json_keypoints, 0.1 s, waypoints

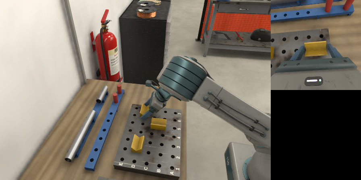R 534 -276 902, 57 3 -82, 3 -100 -1, 84. Base. Camera 407 406 1597, 19 -75 -63, -97 -23 -2
{"arm": {"points": [466.0, -279.1, 1000.6, 532.7, -224.1, 902.5, 536.3, -328.0, 901.7]}, "base": [0.0, 0.0, 0.000]}

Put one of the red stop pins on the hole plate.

{"arm": {"points": [461.6, -280.6, 1010.9, 527.8, -226.8, 912.6, 531.4, -327.6, 911.6]}}
